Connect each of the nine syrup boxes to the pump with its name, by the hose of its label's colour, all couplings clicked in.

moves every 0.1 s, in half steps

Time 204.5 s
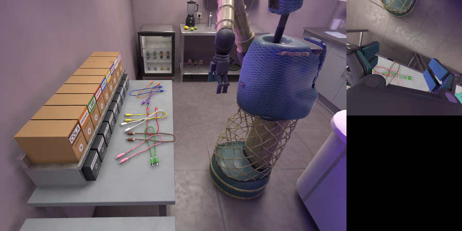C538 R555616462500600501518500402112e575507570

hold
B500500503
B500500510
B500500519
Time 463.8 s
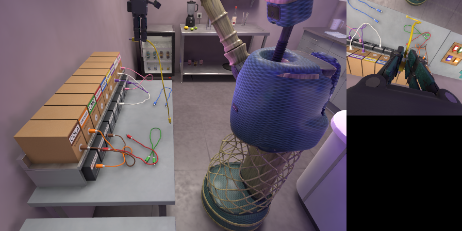C538 R459557468493600500502500400015e539516563

R372502499e437528447
R372514499e436532445
R376530500e437536447
R397560499e444540463
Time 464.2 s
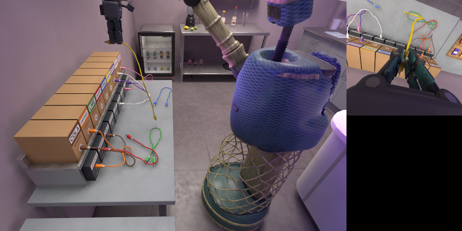C538 R435560468493600500502500400015e525523551

R426588498e453540485
R467610502e471534515
R501622504e487526538
R527624506e494520548
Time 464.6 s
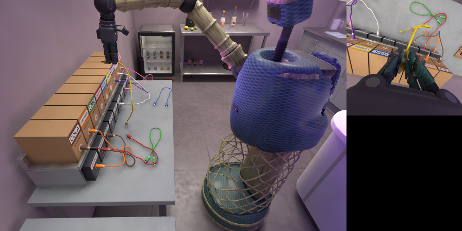C538 R427587469492600500502501400015e517531552

R540622508e499518549
R549618510e503518547
R552616511e501518544
R544616513e494522535
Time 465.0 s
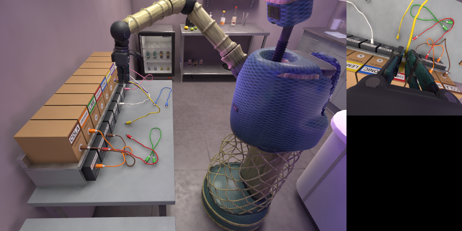C538 R437614471491600500502500400015e517535562

R528620514e485528526
R498624513e472538511
R472624511e460548498
R462622506e454552487
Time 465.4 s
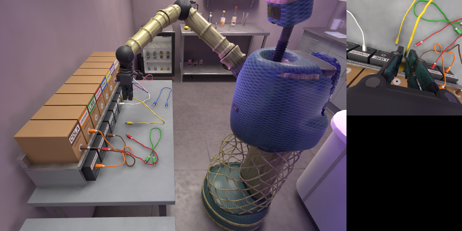C538 R436641474493600500502500400015e511543565

R465622501e454552481
R470622497e455554477
R473618494e458556473
R477606493e462550474
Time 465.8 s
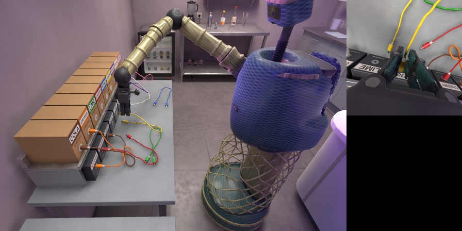C538 R429668473493600500502500400015e501555559

R479588494e470544478
R486564494e478534484
R491546497
R495522497
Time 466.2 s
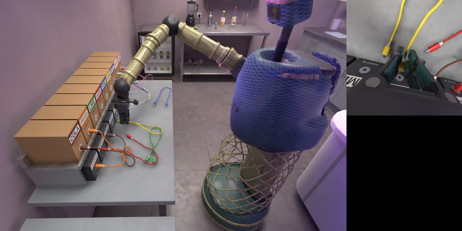C538 R426681473492600500502500400015e496563555

hold
R500498500
hold
R500500500500498500500
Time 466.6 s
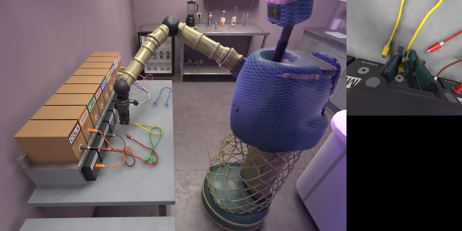C538 R426682472492600500502500400015e495564555

hold
R497498497
R490500495
R485502492501500502500
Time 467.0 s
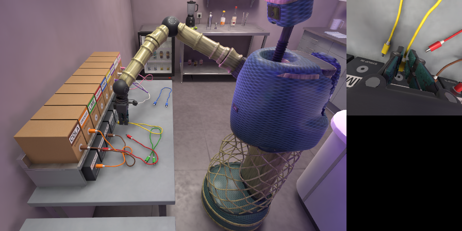C538 R425682472492600500503500400015e495564554

R483502493
R486500494
R492498496
R496498499
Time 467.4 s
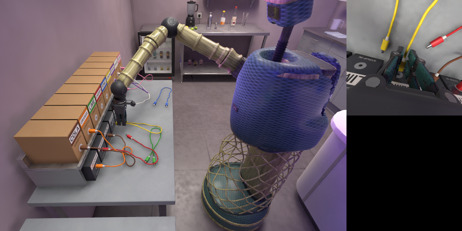C538 R422682471491600500503500400015e494565552

R496500499
R494500500
R491500499
R491498499
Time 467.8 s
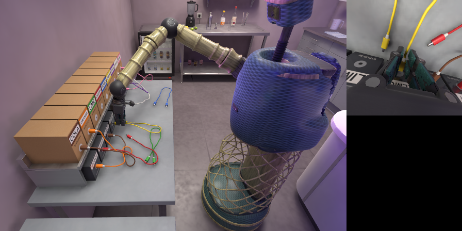C538 R420682471491600500503500400015e493566552

R493500498
R494500500
R496498499
hold
hold
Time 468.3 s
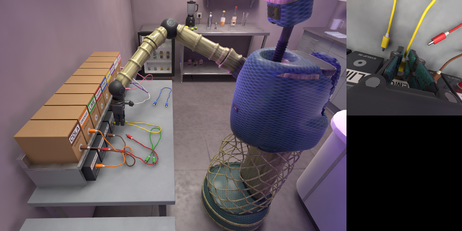C538 R419682471492600500503500400015e493566551

hold
R491498499e497508503
R485498499
R479498500
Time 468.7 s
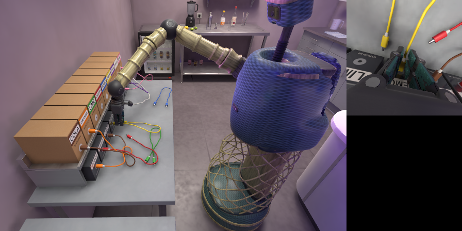C538 R418682471492600500503500400015e492568551

R481498500
R477500499
R475500500
hold
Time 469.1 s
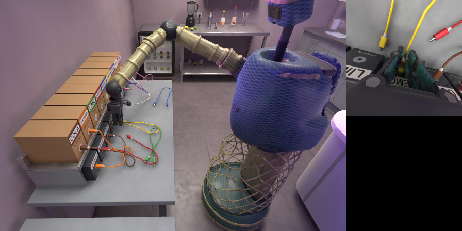C538 R417682471493600500503500400015e492569550

hold
R492500501
R502500499
hold
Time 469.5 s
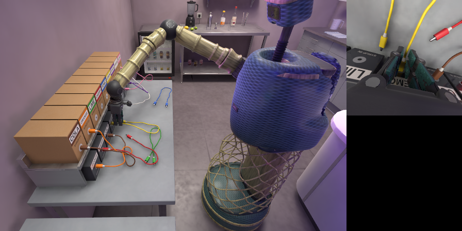C538 R417682471491600500503500400015e492568551

R502498499
R502498499
hold
R502498499500500500513
hold
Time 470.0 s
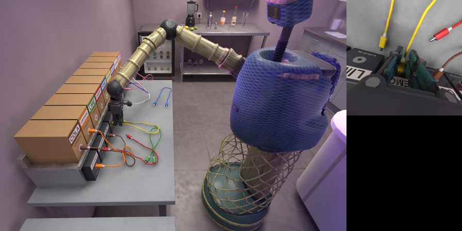C538 R417682471491600500503500400026e492568551

hold
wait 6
R499500498
hold
hold
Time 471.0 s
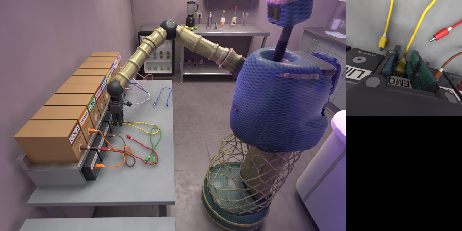C538 R417682471491600500503500400028e492568551

hold
R511470507e512484517
R523448518501504502516e522466531
R528468543499512504500
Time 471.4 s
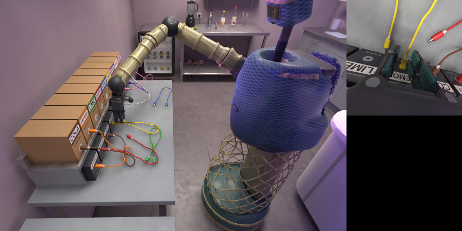C538 R420675474490599500501500400040e495564554

R528510569499518504500
R522530569501514502500
R515526554500508500500e512502538
R509514529e505506523
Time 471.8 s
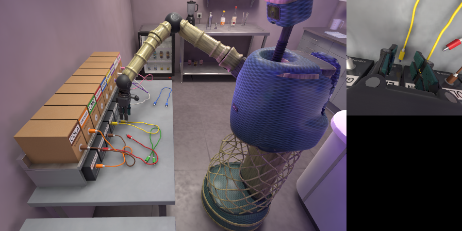C538 R424681487488599501491500400044e499561564

Re501504508
hold
hold
R501516497500500500484
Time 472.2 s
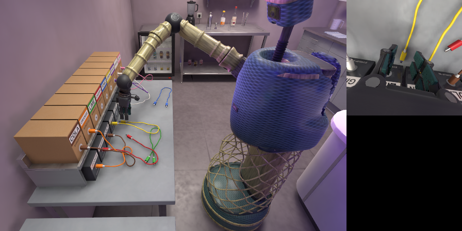C538 R424681487488599501491500400044e499561565

R503534497
R501544497502502499500
R499544498e486522490
R501534497
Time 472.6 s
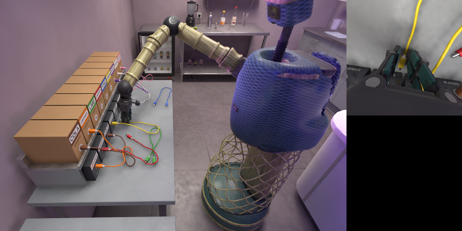C538 R425689487489599502490501400028e497565562

R502524499
R500512500
hold
R499502498
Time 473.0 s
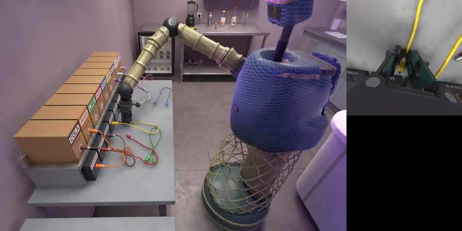C538 R425693487489599501491500400028e496567562

R499502498500500500472
hold
hold
hold
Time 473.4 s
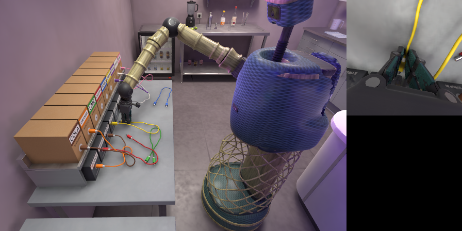C538 R425693487489599501491500400015e496567561

hold
hold
R514468498
R530434497500498500500e528458521
R537404505500496500500e539448538
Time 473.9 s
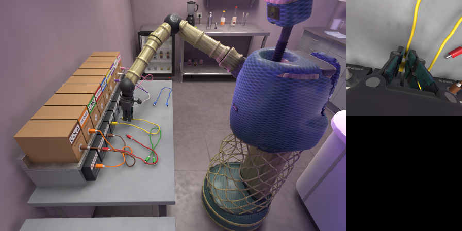C538 R429683486488599501492500400015e499562563

R534394521500494500500e547448550
R518402551500494500500e552458565
R500416580499494498500e552476578
R485430599499492498500e549494581
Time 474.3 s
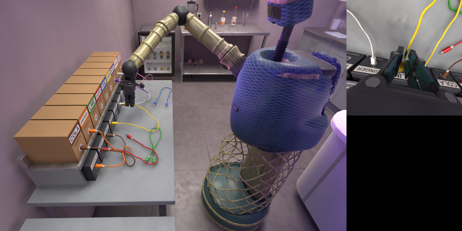C538 R431663499488599500496499400015e510553577

R477440606502492499500e546502578
R470446604502494499500e539508569
R466450599502494499500e533510557
R463462581502494499500e520512538
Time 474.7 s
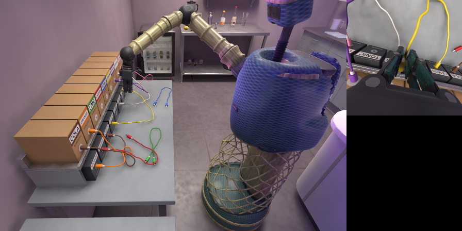C538 R425652522488599499502500400015e519554593

R456472558e505510515
R453486525e487508494
R462498499
R479504492
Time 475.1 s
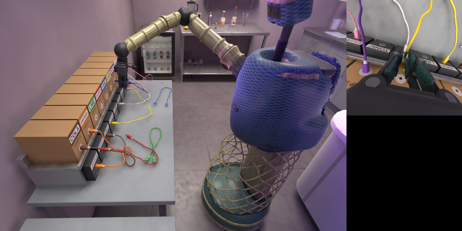C538 R416649526489599500503500400015e518557593

hold
hold
hold
hold
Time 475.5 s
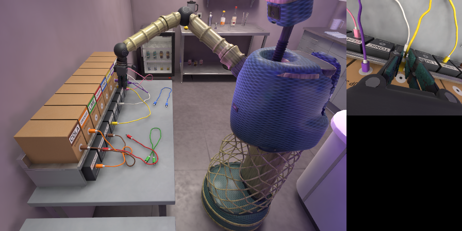C538 R416650526488599500503500400015e517557592

hold
hold
hold
hold
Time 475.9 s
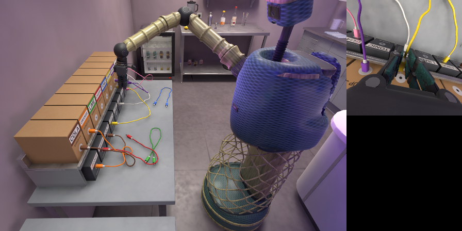C538 R416650526488599500503500400015e517557592

R494500494
R486500488
R483500486
R486500488
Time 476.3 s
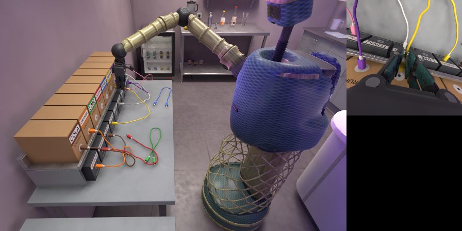C538 R412650524488599500503500400015e515557590

R489500493499500503500
R492498496
R496498499
R495498497
